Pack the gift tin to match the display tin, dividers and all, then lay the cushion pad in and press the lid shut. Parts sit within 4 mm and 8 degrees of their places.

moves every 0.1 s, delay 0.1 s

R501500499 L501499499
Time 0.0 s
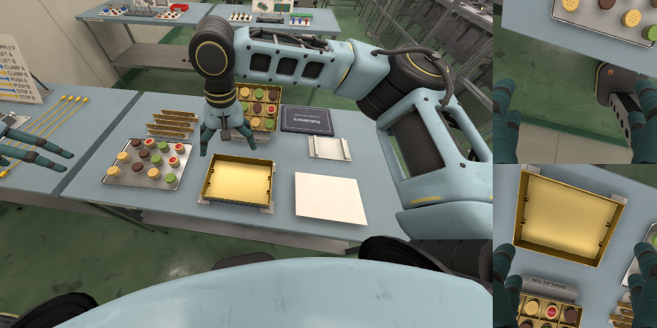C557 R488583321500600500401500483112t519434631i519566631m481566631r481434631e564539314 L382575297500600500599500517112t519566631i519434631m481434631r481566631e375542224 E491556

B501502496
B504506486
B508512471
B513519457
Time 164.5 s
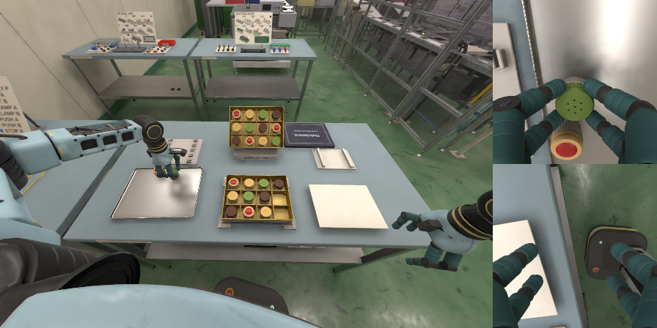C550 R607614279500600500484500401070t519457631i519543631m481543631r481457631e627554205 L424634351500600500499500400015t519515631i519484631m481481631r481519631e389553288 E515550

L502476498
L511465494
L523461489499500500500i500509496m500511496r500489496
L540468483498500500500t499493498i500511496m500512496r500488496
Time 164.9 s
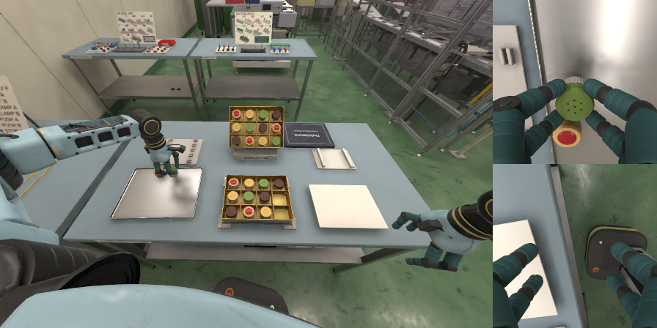C550 R607614279500600500484500401070t519457631i519543631m481543631r481457631e627554205 L425628351500600500499500400016t519515631i519484631m481481631r481519631e388552287 E515550

L552480479497500500500t499492497i500512495m500514495r500486495e511490514
L560491476496500500500i500513495
L562497474496500500500
L563500473496500499500
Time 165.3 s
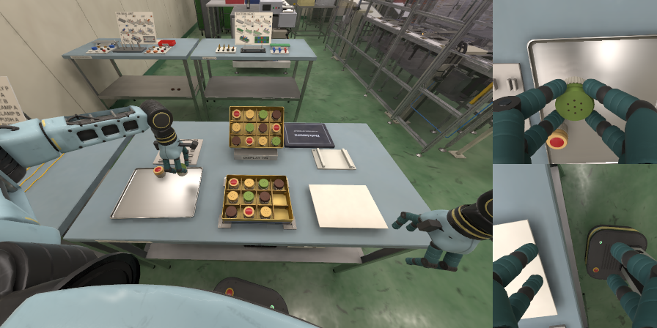C550 R607614280500600500484500401070t519457631i519543631m481543631r481457631e627554206 L441620345499600498499498400015t519515630i519484630m481481631r481519631e391549291 E515550

L562500473497500499500r500486495
L562500473497500499500
L562500473497500499500e537496530
L563500473496500499500e542495530
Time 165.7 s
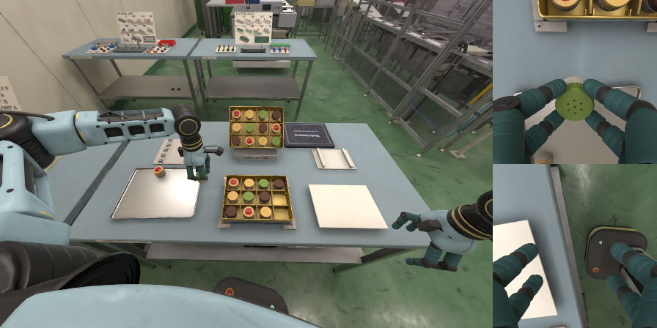C550 R607614279500600500484500401070t519457631i519543631m481543631r481457631e627554206 L462620337499600494499494400015t519515630i519484630m481481631r481519631e399548300 E515550

L563499474e545494528
L563500474497500499500
L563500473497500499500
L563500473497500499500
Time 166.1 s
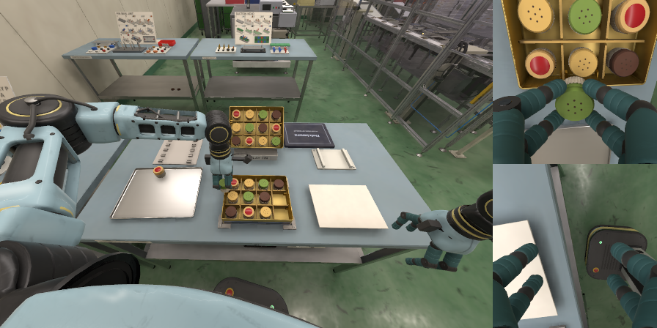C550 R607614279500600500484500401070t519457631i519543631m481543631r481457631e627554205 L484619328499600491499491400015t519515630i519484630m481481631r481519631e414546310 E515550

L562500473497500499500
L562500473497499499500e558504513
Re500499501 L562500474497499499500e558503508
L562500474497500499500e559504504
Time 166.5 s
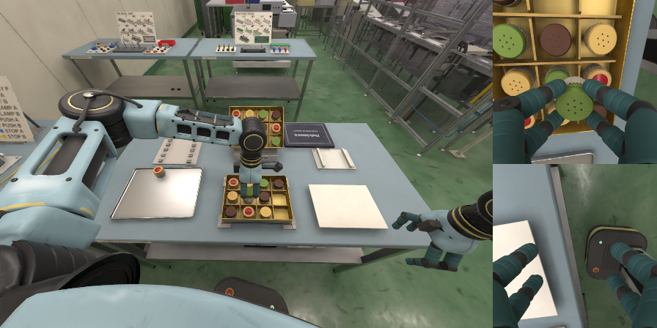C550 R607614279500600500484500401070t519457631i519543631m481543631r481457631e627554205 L506620319499599487499487401015t519515630i519484630m481481631r481519631e432548316 E515550

L559502475497500499500e556508500
L549509478e548511497
L536519483e538513496
L520529490499500498500
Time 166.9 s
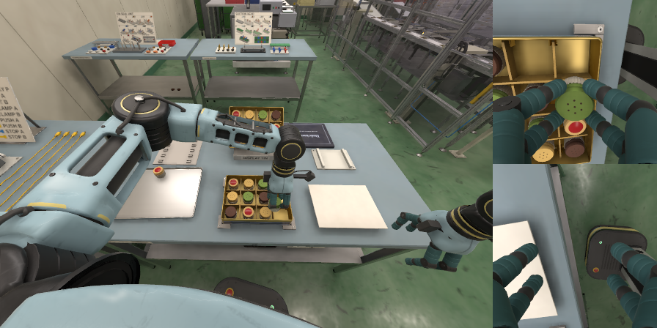C550 R607615279500600500484500401070t519457631i519543631m481543631r481457631e626554205 L526621311498599483499483401015t519515630i519484630m481481631r481519631e452550317 E515550

L509531496
L501528499
L499522499
L499512499
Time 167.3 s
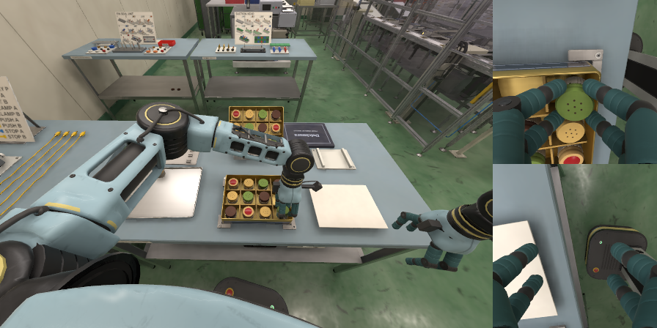C550 R607614279500600500484500401070t519457631i519543631m481543631r481457631e627554205 L532630309499598482499482402015t519515630i519484630m481481631r481519631e458555316 E515550

L499505499
hold
Lt500494498i500511496m500513495r500488496
Lt500493497i500513495m500514494r500486495
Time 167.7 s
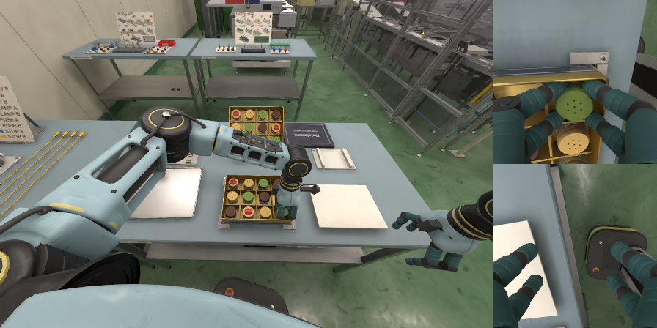C550 R607614279500600500484500401070t519457631i519543631m481543631r481457631e627554205 L532634309500598482499482402015t519515630i519484630m481481631r481518631e458557316 E515550

hold
L499500499t499496499i500508497m500510497r500491497
Lt499503500i500499499m500501499r500499499
Lt499508501i500493501m500496500r500504500
Lt499508501i500493501m500495500r500505500
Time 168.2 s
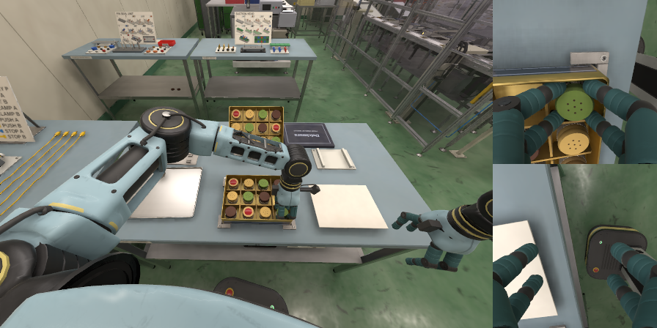C550 R607614279500600500484500401070t519457631i519543631m481543631r481457631e627554205 L532634309500598482499482402016t519516630i519483630m481481631r481519631e458557316 E515550

Lt499507501i500493501r500505501
Li500496500r500505501
Li500497500r500506501
Lt500505501m500497501
L499498498t500506501i500497501r500506501
L499497498i500496501r500507501
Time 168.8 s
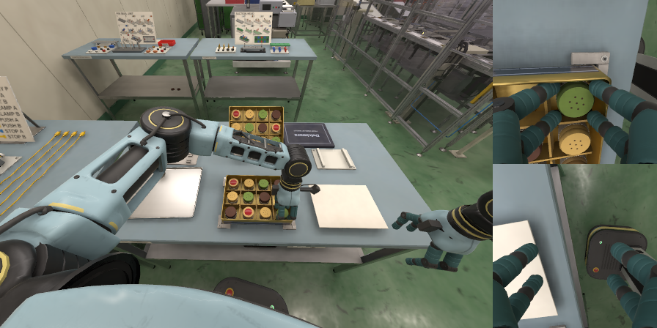C550 R607614279500600500484500401070t519457631i519543631m481543631r481457631e627554205 L532634309500598482499482402027t518521631i519478630m481478631r481521630e458557316 E515550

L499494498t501506501m500496501
L498491498t501506501
L494484499m500498500r500506501
L488478502i500501500m500501500r500505501
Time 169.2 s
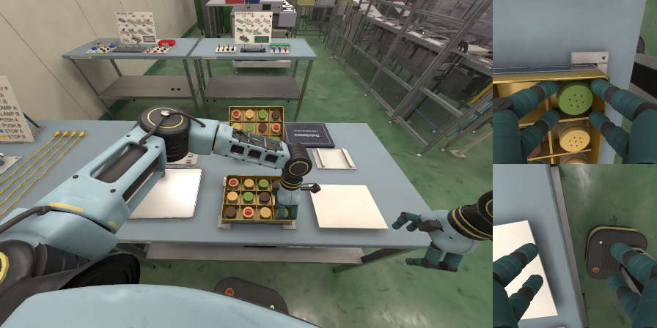C550 R607614279500600500484500401070t519457631i519543631m481543631r481457631e627554205 L532632309500598482499482402033t519524631i519475631m481475631r481524631e458556316 E515550

L473477509501500500500t500501500r500501501e473484505
L457480516502500500500t500497500r500497500e459482504
L444488520503500501500
L438494522r500497500
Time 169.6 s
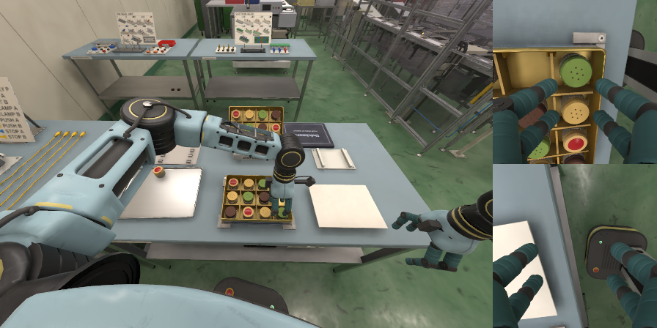C550 R607614279499600500484500401070t519457631i519543631m481543631r481457631e626554206 L524625312500599484499484401035t519527632i519476631m481476631r481527632e449551318 E515550

L437498522502500501500r500498500
L436500522502500501500t500499500
L437500523502500501500e447496487
L436500523502500501500e448494483
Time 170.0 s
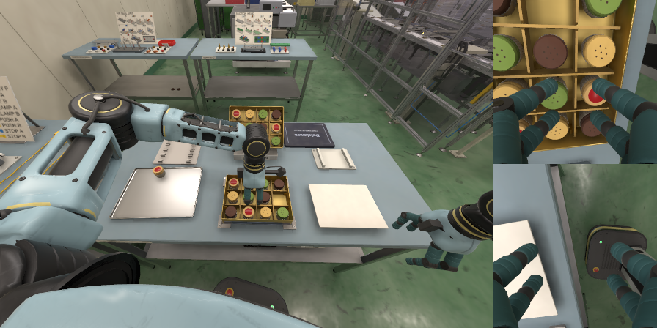C550 R607614279500600500484500401070t519457631i519543631m481543631r481457631e627554205 L503623319500599487499487401032t519524632i519476631m481476631r481524632e430549316 E515550

L437500523502500500500
L436500523503500501500
L436500523503500501500
L436500523503500501500
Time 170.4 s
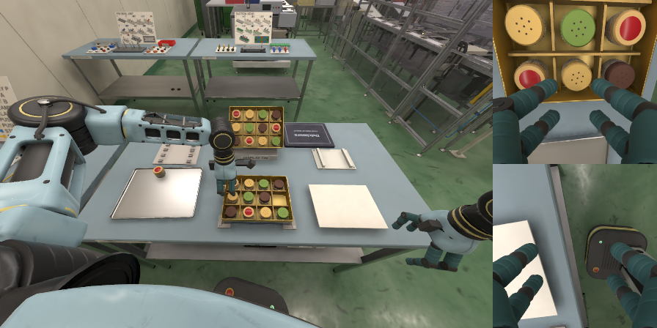C550 R607614279499600500484500401070t519457631i519543631m481543631r481457631e627554205 L482623327501599490499490401032t519524632i519476631m481476631r481524632e412548309 E515550

L436500523
L436500523502500501500e466501471
L436500523503500501500e471502472
L437500523503500501500e475500473
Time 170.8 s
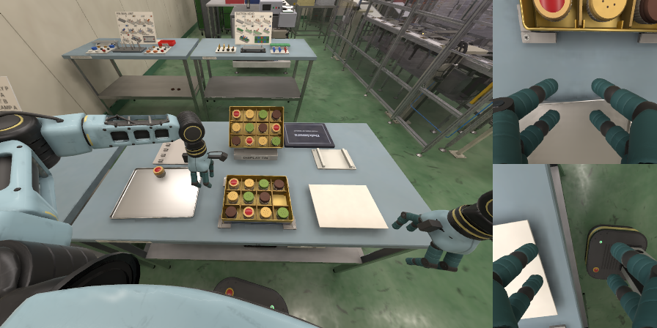C550 R607614279500600500484500401070t519457631i519543631m481543631r481457631e627554205 L460623335501600492499492400032t519524632i519476631m481476631r481524632e398549299 E515550

L437500523503500501500
L437500523503500501500
L436500522503500501500
L436500522503500501500
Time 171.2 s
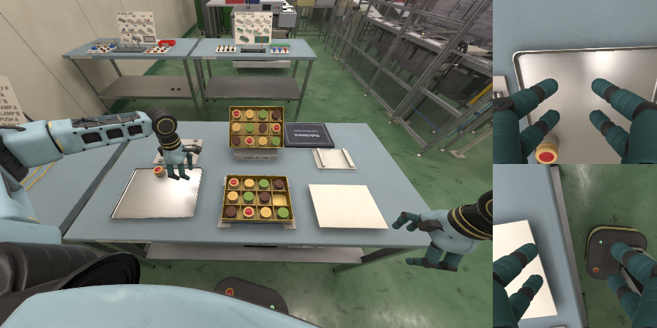C550 R607614279500600500484500401070t519457631i519543631m481543631r481457631e627554205 L439623343501600496499496400032t519524632i519476631m481476631r481524632e390550289 E515550

L438501522503500501500
L441502521503500501500
L451505518
L463507513502500501500
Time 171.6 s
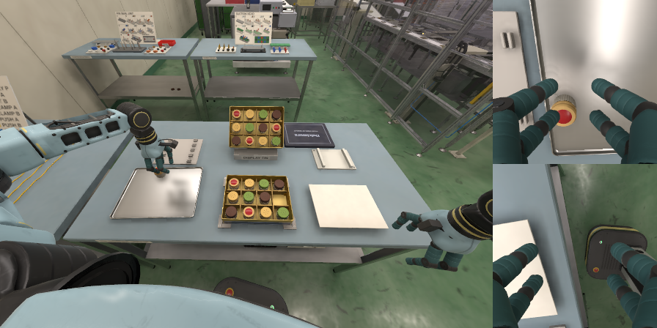C550 R607614279500600500484500401070t519457631i519543631m481543631r481457631e627554206 L418624351501600498499499400032t519524632i519476631m481476631r481524632e386551284 E515550

L479507507
L490503503
L497501500
hold
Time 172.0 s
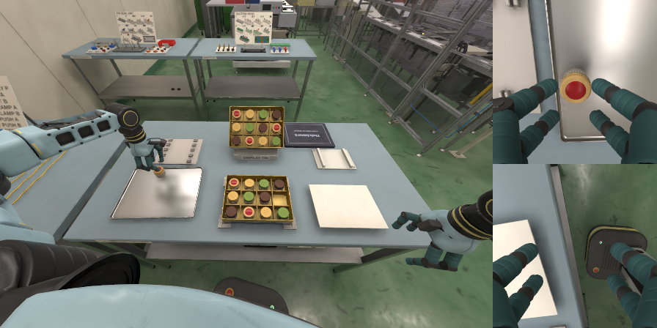C550 R607614279500600500484500401070t519457631i519543631m481543631r481457631e627554205 L408626354501600500499500400032t519524632i519476631m481476631r481524632e386552283 E515550

hold
L500508498t500501500m500499500r500501500
L500516498
L500522498
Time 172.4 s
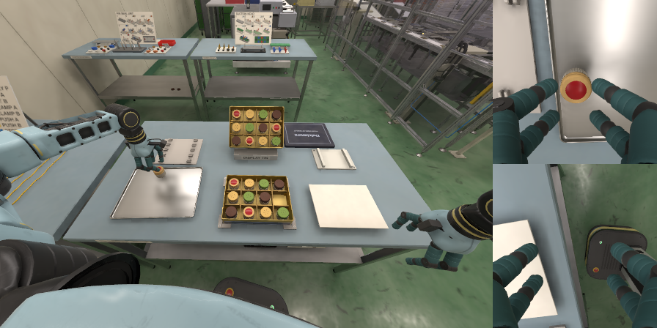C550 R607614279500600500484500401070t519457631i519543631m481543631r481457631e627554206 L408627354500600500499500400032t519524632i519476631m481476631r481524632e386552283 E515550

L500522499
L500515499
hold
hold
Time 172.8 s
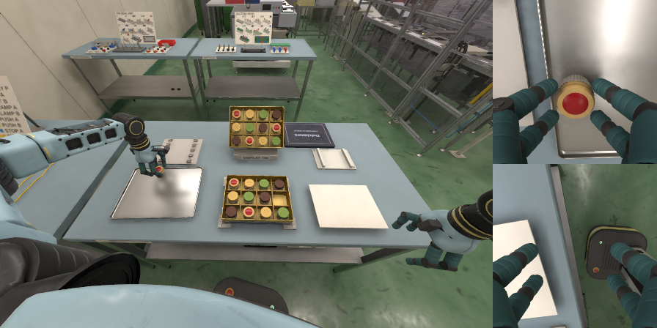C550 R607614279500600500484500401070t519457631i519543631m481543631r481457631e627554205 L408634354500600500499500400033t519525632i519476631m481475631r481525632e387553285 E515550

hold
Lt500493500i500506500m500506500r500494500
hold
Lt499493500i500506500m500506500r500494500
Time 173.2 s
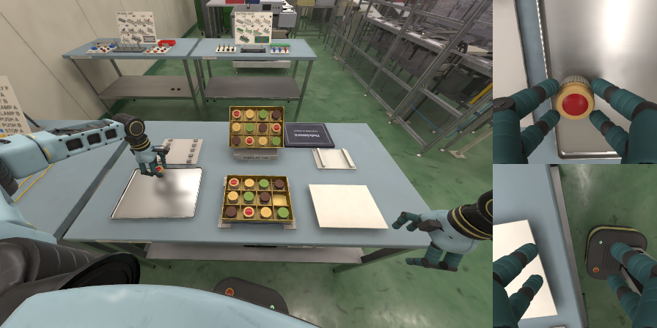C550 R607614279500600500484500401070t519457631i519543631m481543631r481457631e627554206 L408634354500600500499500400027t519521632i519478631m481478631r481522632e387554285 E515550

Lt499493500i500506500m500506500r500493500
Lt500497499i500503499m500504499r500496499
Lt500494497i500509497m500509497r500491497
Lt500491496i500514494m500515494r500486494
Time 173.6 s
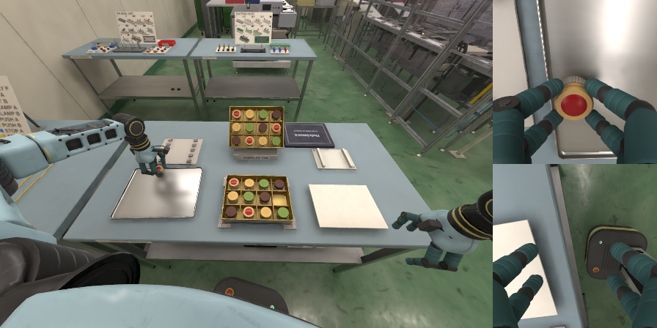C550 R607614279500600500484500401070t519457631i519543631m481543631r481457631e627554206 L408634354500600500499500400020t519517632i519481632m481480632r481519632e387554285 E515550

Lt500490496i500516494m500517494r500485494
L500497499
L500488498
L502476498m500515494
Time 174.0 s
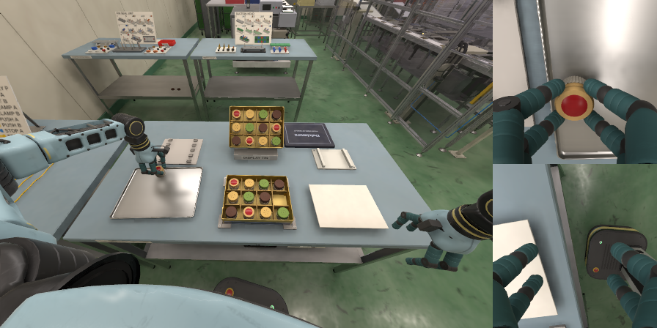C550 R607614279500600500484500401070t519457631i519543631m481543631r481457631e627554205 L408634354500600500499500400017t519516631i519483631m481482631r481517631e387554285 E515550

L512465496
L526460493e499491498
L543468488e502491503
L556480485e507492509
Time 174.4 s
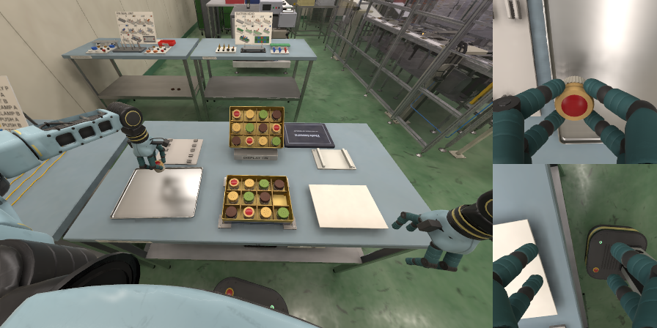C550 R607614279500600500484500401070t519457631i519543631m481543631r481457631e627554206 L413623353500600501499501400017t519516631i519483631m481482631r481517631e386552283 E515550

L563492483e511496516
L565497482e514495520
L566500481
L566500481
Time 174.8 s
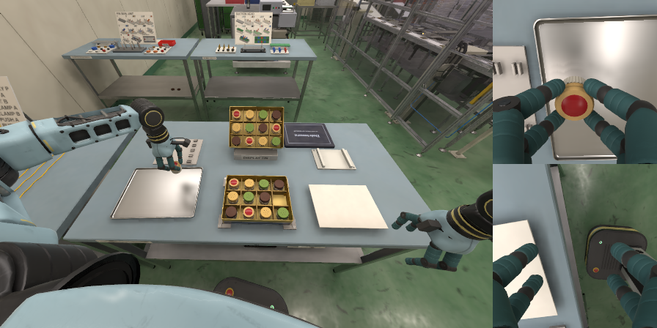C550 R607614279500600500484500401070t519457631i519543631m481543631r481457631e627553206 L434620348499600501499501400017t519516631i519483631m481482631r481517631e388550287 E515550

L566500481
L566499482
L566500482e534495532
L566500482e538494532
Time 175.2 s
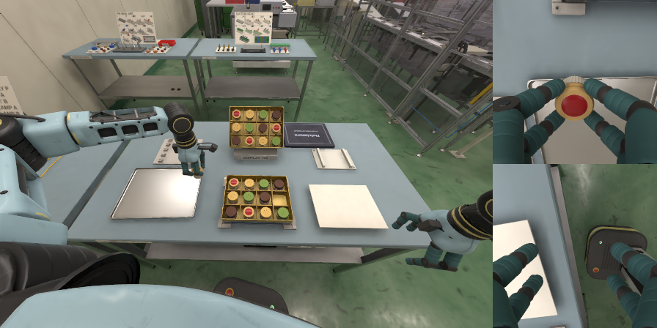C550 R607614279500600500484500401070t519457631i519543631m481543631r481457631e627554206 L457620342499600500499500400017t519516631i519483631m481482631r481517631e396548296 E515550

L566500482e542495531
L566499481e546494529
L566500481
L566499481
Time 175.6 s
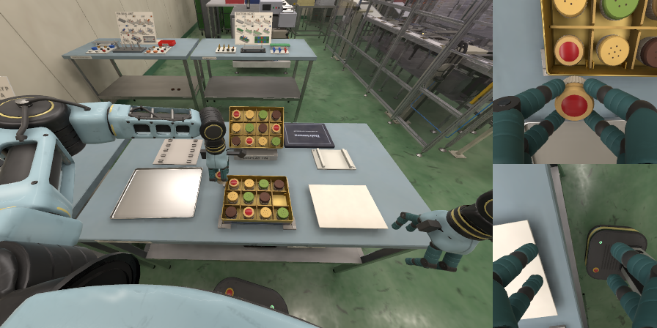C550 R607614279500600500484500401070t519457631i519543631m481543631r481457631e627553205 L480620336499600500499500400017t519516631i519483631m481482631r481517631e409546307 E515550

L566500482
L566500482
L566500482e561503513
L566500481e560501508
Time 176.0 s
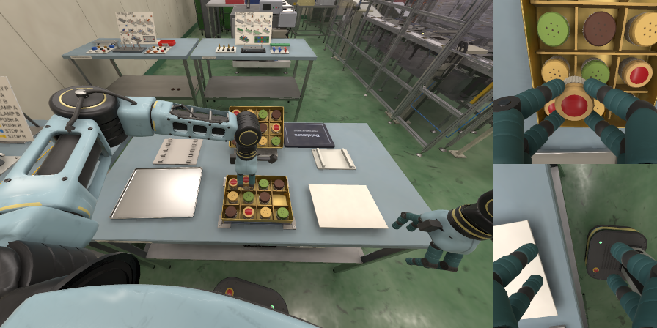C550 R607614279500600500484500401070t519457631i519543631m481543631r481457631e627554205 L503620331499600500499500400017t519516631i519483631m481482631r481517631e428546315 E515550

L565500482
L561503483
L549511486
L535521489
